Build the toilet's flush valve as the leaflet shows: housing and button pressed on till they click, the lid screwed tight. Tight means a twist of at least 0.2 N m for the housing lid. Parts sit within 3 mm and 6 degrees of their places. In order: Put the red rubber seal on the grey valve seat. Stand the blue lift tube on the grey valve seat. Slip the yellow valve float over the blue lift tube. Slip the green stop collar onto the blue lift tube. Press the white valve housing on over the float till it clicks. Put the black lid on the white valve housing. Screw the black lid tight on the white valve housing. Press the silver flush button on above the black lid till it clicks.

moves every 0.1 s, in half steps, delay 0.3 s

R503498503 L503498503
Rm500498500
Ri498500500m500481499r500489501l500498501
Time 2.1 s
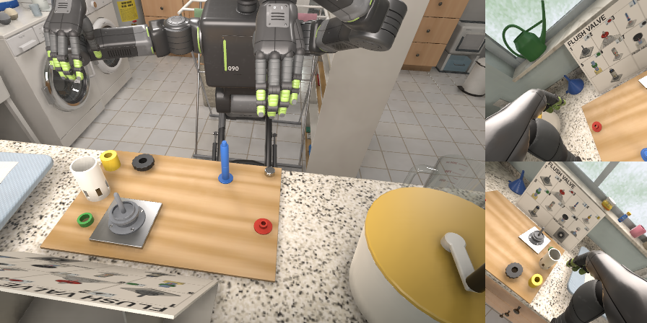C543 R414571416500600500497500400096t515488623i521606624m504606625r487607622l472604602e376582471 L514561367500600500503500600096t515512623i521394624m504394625r487393622l472396602e580549421

Ri496500500m500456485r500458494l502476507
Ri495500500m502445462r502436467l506446496
Rm502458456r503448447l507438468
Ri498500500m502482468r502476456l504462454
Rl502488462
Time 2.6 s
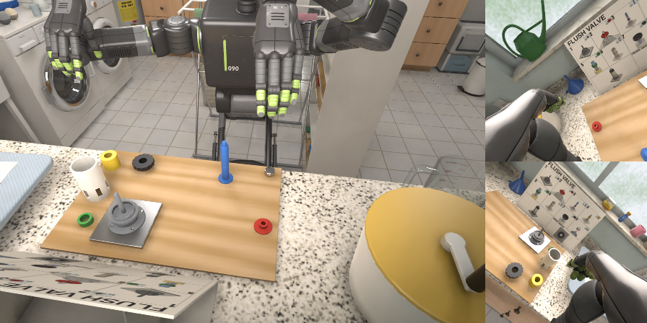C543 R414571416500600500497500400086t515488623i518605624m504573618r487578620l473590608e376582471 L514561367500600500503500600096t515512623i521394624m504394625r487393622l472396602e580548421

Rm500499494l500500484
Ri500499500m500500496r500501495l501500494
R512498495t500506501i500494501 L514498506
R525500485t500511501i499489501m500500498e505490487 L532498514
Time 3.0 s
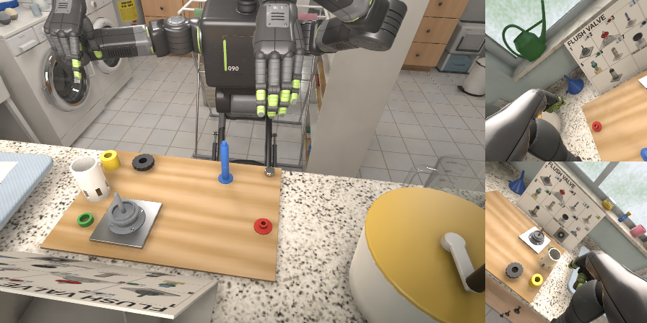C543 R414571416500600500497500400072t515488623i516605624m506544578r490540571l478539563e376582471 L514561367500600500503500600096t515512623i521394624m504394625r487393622l472396602e580548421

R548508472500502500500t500512501i499485498e506486480 L560498526
R567520460499504499500t500511499i500486492e511478476 L585498539
R584530449499504499500t500511493i500487485e514476468 L606496546e598504535
R588536445500504497500t500513485i501489485e518472464 L613498551e604502548
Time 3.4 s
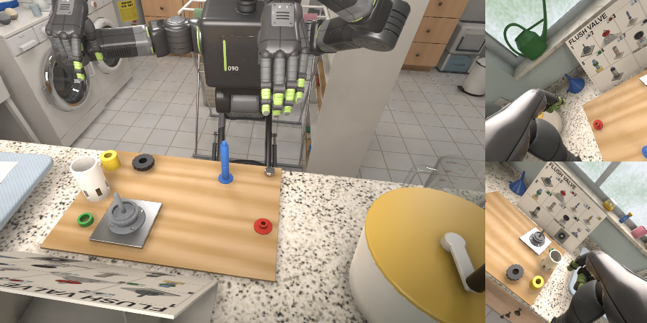C543 R416571414500600500497500400059t515496624i515596625m506544574r490540566l479539559e376582469 L517561369500600500503500600096t515512623i521394624m504394625r487393622l472396602e582549422

R590540444500504497500t500511484i501490491e526480451 L616498551e603506555
R590544441499504496500t501509489i502490497e533492439 L614498552
R591546440497504497500t501511495i500497499 L616498551
R590546441497504497500t501506499i500499499 L616498551
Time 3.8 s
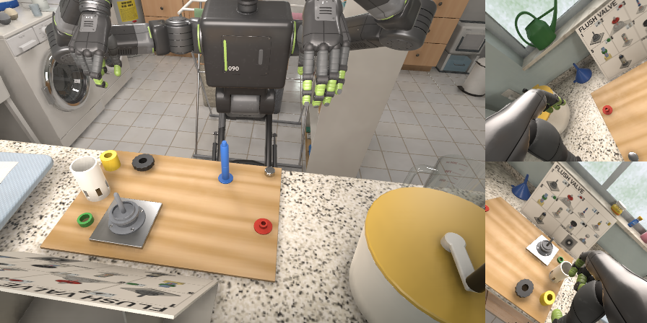C543 R431577404501600501494501400034t516512615i516578609m506544574r490540566l479539559e379577463 L537561377500600500503500600096t515512623i521394624m504394625r487393622l472396602e600550428

R588544442497504497500t500504499i501493498m500500499r500500499 L616498551
R588546442500504497500t500499499i500497500m501500500r500499500 L615496554
R588546442500504497500t500501499r500499500 L611496552
R588546442497506497500i500501501m500500501r501500500 L604498548
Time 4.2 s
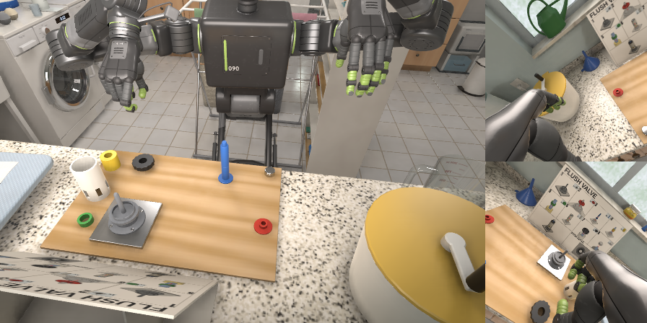C543 R448586392503600500492500400021t517522607i517572607m506544574r490540566l479539559e387576450 L558561386500600500503500600096t515512623i521394624m504394625r487393622l472396602e618554439

R588548442497506497500t501506499i501494498m500500499r500501498l500501499 L585498539
R588548442t500502500i500501500m499500500r500501500l500500501 L561498528
R586548442500504497500l500500501 L533498518
R584548444499504496500i499504501m500500501r500500501
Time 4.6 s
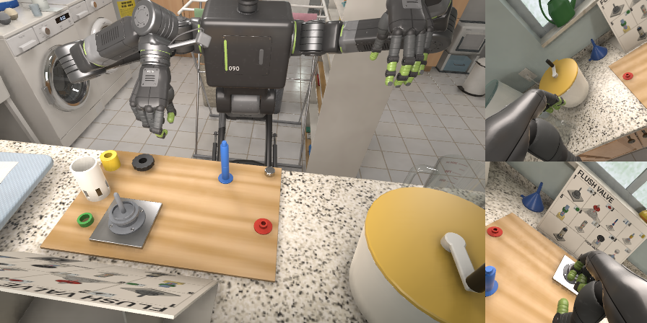C543 R466595381505600500488500401018t517523606i517569608m506544574r490540566l479539559e398579437 L579561395500600500503500600096t515512623i521394624m504394625r487393622l472396602e631560452

R584548444497504497500
R584548444497504497500
R584550444497504497500 L499496501
R583550445499504496500
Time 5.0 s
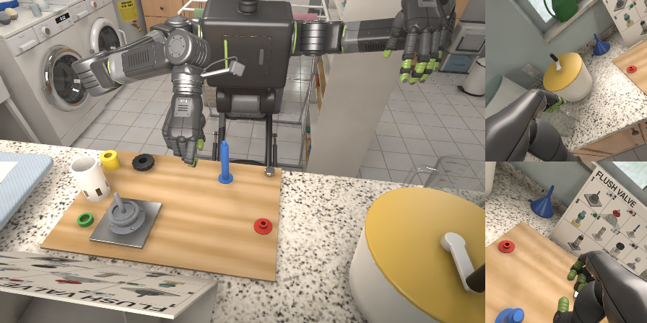C543 R483605370507600500486501401017t517525606i517570607m506544574r490541566l479539560e413582427 L586561398500600500503500600096t515512623i521394624m504394625r487393622l472396602e635563457

R583550445497504497500
R584550444497506497500
R578550446
R573548452499504496500
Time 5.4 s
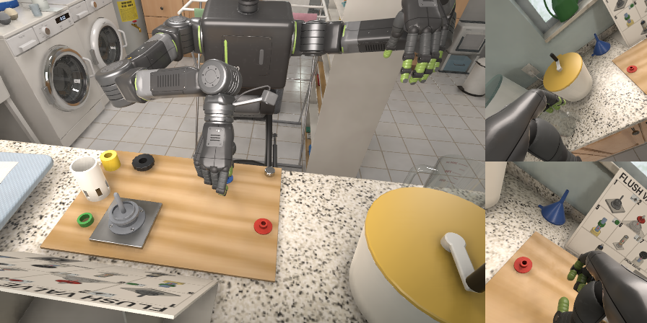C543 R499615359508600500483501401017t517525606i517570607m506544574r490540566l479539560e428585420 L586561398500600500503500600096t515512623i521394624m504394625r487393622l472396602e635563457

R554542464
R533534477497502497500
R512522489
R503510497
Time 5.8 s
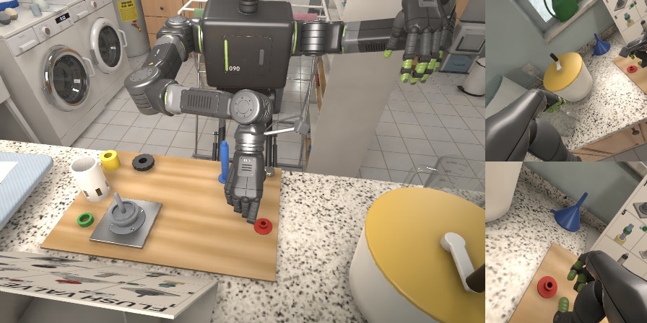C543 R514625348509600499480501402017t517525606i517570607m506544574r490540566l479539560e446588416 L586561398500600500503500600096t515512623i521394624m504394625r487393622l472396602e635563457

hold
hold
hold
hold
